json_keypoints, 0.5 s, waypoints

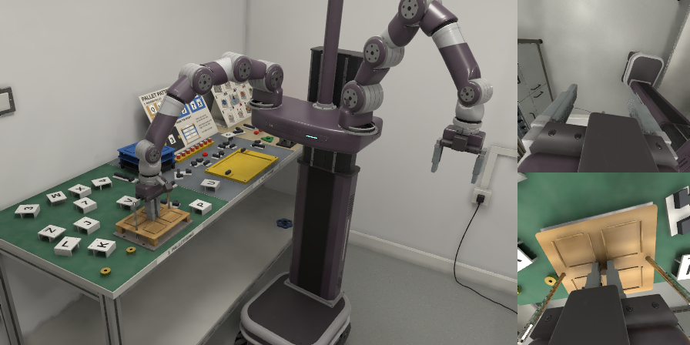R 554 -272 57, 0 0 -100, -100 -10 0, 14. L 174 529 323, 0 0 -100, 0 -100 0, 94. Base. Camera 1376 717 817, -74 -52 -43, -59 81 4
{"right": {"points": [553.9, -272.9, 177.5, 570.7, -270.8, 57.4, 536.8, -274.1, 57.5]}, "left": {"points": [174.3, 528.9, 443.2, 174.2, 471.7, 323.3, 174.2, 585.7, 323.1]}, "base": [0.0, 0.0, 0.000]}

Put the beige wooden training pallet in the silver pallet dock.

{"right": {"points": [553.7, -272.7, 171.6, 563.6, -271.3, 51.6, 543.7, -273.2, 51.6]}, "left": {"points": [173.8, 528.9, 443.2, 173.8, 471.8, 323.2, 173.8, 585.8, 323.1]}}
